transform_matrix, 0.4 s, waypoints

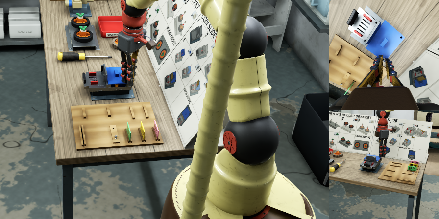R 669 -79 80, 0 0 -100, 35 -94 0, 8. Base. Camera -655 735 1113, 65 -48 -60, -53 -84 10
matrix: 0.938 0.348 0.002 0.669 0.348 -0.938 -0.004 -0.079 0.000 0.005 -1.000 0.080; gripper: 0.008
base: 0.000 0.000 0.000

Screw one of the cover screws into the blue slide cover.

matrix: 0.999 0.045 0.004 0.669 0.045 -0.999 -0.001 -0.077 0.004 0.001 -1.000 0.080; gripper: 0.007
